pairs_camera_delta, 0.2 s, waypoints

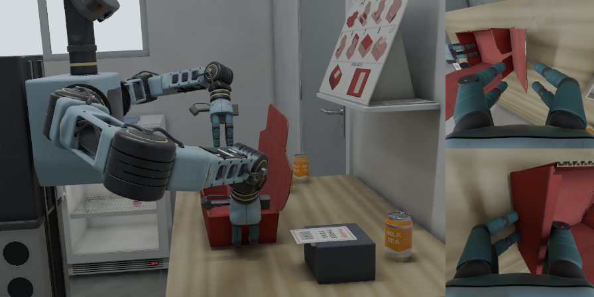R 46 196 1161, 0 76 65, -7 -65 75, 6, tips 19 -9 127, 19 13 129, -19 15 129, -19 -6 126. L 3 -7 1468, 7 95 -31, -3 31 95, 44, tips 19 30 131, 19 -30 131, -19 -30 131, -19 30 131. Base. Camera 433, -5 -98 -18

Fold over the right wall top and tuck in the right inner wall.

R: position x=-2 y=-1 z=+0 rotation rx=+0.1 ry=+0.0 rz=-0.1 grip=-6 thumb thumb_x=+0 thumb_y=+5 thumb_z=-2 index index_x=+0 index_y=-13 index_z=-6 middle middle_x=+0 middle_y=-17 middle_z=-8 ring ring_x=+0 ring_y=+12 ring_z=-6 | L: position x=-2 y=-1 z=+0 rotation rx=-0.1 ry=+0.0 rz=-0.1 grip=-1 thumb thumb_x=+0 thumb_y=+0 thumb_z=+0 index index_x=+0 index_y=+0 index_z=+0 middle middle_x=+0 middle_y=+0 middle_z=+0 ring ring_x=+0 ring_y=+0 ring_z=+0 | base forward=+32 left=-7 turn_left=+0.0
